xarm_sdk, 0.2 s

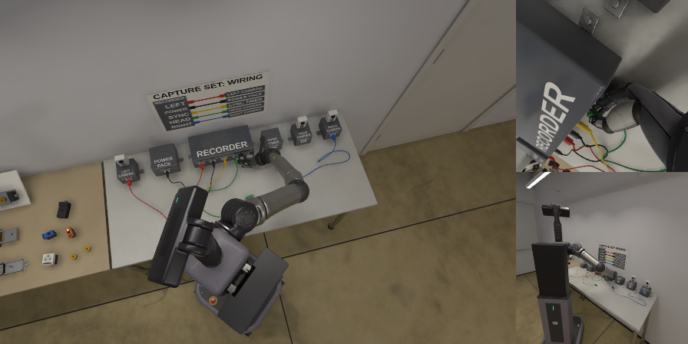R 322 -451 38, 85 52 -8, -6 -6 -100, 7, tips 12 28 104, 20 48 106, 5 48 105, -8 35 50. Base. Camera -131 36 1514, 21 -31 -93, -81 -59 1
arm.set_servo_cartesian([322.3, -451.2, 38.3, -94.5, -1.1, -58.2])
arm.set_gripper_position(73)
arm.move_thumb(12.4, 28.1, 104.2)
arm.move_index(19.7, 47.7, 105.6)
arm.move_middle(5.3, 47.7, 104.9)
arm.move_ring(-8.5, 34.6, 50.4)
base.move(0.0, 0.0, 0.0)

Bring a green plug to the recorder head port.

arm.set_servo_cartesian([322.8, -451.8, 37.9, -94.4, -1.1, -58.2])
arm.set_gripper_position(0)
arm.move_thumb(14.4, 35.2, 102.2)
arm.move_index(19.7, 44.7, 104.6)
arm.move_middle(5.3, 44.7, 103.9)
arm.move_ring(-8.5, 35.1, 48.9)
base.move(-0.1, 0.1, 0.0)
